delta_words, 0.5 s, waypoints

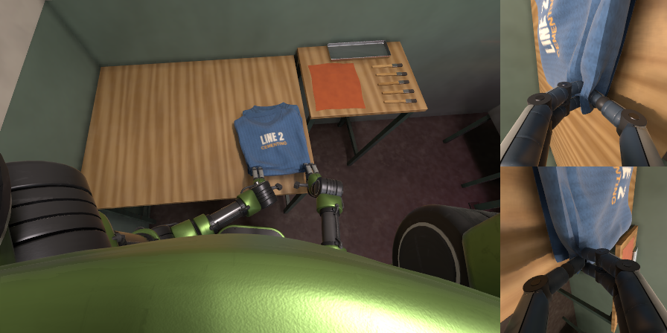R 243 910 330, -7 58 81, -6 -82 57, 0, tips 0 -7 145, 12 6 147, -12 4 147. L 29 909 310, -7 58 81, 5 82 -57, 2, tips 0 12 147, 12 -6 147, -12 -7 147. Base. Camera 980, 0 94 35, 100 0 0

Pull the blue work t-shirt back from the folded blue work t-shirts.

R left 1 up 84 away 19 tipnear 1 open 1t500525485i500479489m500479489 L left 3 up 80 away 20 tipnear 1 close 2t500469482i500524488m500523488 B500500500
